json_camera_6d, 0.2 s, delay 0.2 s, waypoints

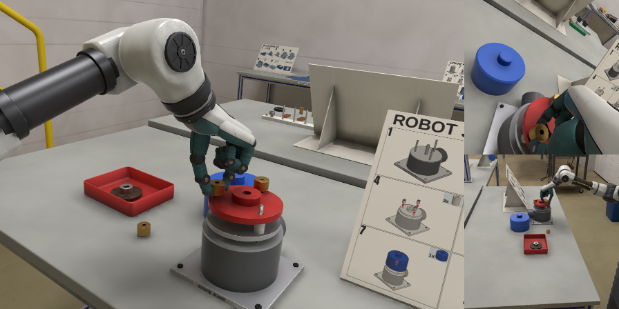R -24 45 571, -8 94 33, 78 -15 60, 9, tips 14 30 124, 15 63 125, 7 45 63, -10 43 56, -22 42 51. Base. Camera 387, 8 -94 -33
{"arm": {"position": [-0.024, 0.045, 0.571], "rotation": [-0.616, -0.309, 0.725, 0.784, -0.148, 0.603], "gripper": 0.009, "thumb": [0.014, 0.030, 0.124], "index": [0.015, 0.063, 0.125], "middle": [0.007, 0.045, 0.063], "ring": [-0.010, 0.043, 0.056], "little": [-0.022, 0.042, 0.051]}, "base": [0.000, 0.000, 0.000]}

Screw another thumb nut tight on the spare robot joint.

{"arm": {"position": [-0.025, 0.045, 0.570], "rotation": [-0.616, -0.307, 0.725, 0.784, -0.146, 0.604], "gripper": 0.016, "thumb": [0.014, 0.024, 0.124], "index": [0.015, 0.068, 0.125], "middle": [0.006, 0.044, 0.064], "ring": [-0.010, 0.043, 0.056], "little": [-0.021, 0.041, 0.051]}, "base": [0.000, 0.000, 0.000]}
